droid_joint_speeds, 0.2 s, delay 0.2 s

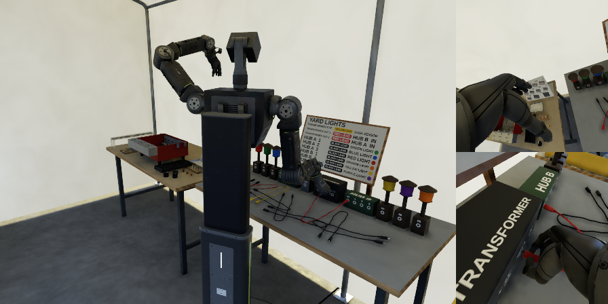R joints 4 4 8 83 -22 -76 125, 460 -354 859, 50 7 -86, -45 -83 -33, 2, tips 14 27 90, 16 47 92, 5 37 53, -9 36 47, -18 35 43. L joints -8 131 35 97 117 -70 29, 479 306 1501, 0 0 -100, -100 0 0, 81, tips 13 10 103, 18 -89 104, 3 -90 105, -11 -90 102, -24 -88 86. Torso joints 925. Base. Camera -1211 -461 1570, 89 37 -28, 38 -92 0

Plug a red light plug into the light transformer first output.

[-0.01, 0.00, 0.00, 0.02, 0.00, 0.00, 0.00, 1.00, 0.000, 0.000, 0.000, 0.000, 0.000, 0.000, 0.000, 0.000, 0.000, 0.000, 0.000, 0.000, 0.000, 0.000, 0.000, 0.02, -0.01, 0.00, 0.01, 0.00, -0.01, 0.00, 0.00, 0.000, 0.000, 0.000, 0.000, 0.000, 0.000, 0.000, 0.000, 0.000, 0.000, 0.000, 0.000, 0.000, 0.000, 0.000, 0.000, 0.000, 0.000, 0.00]
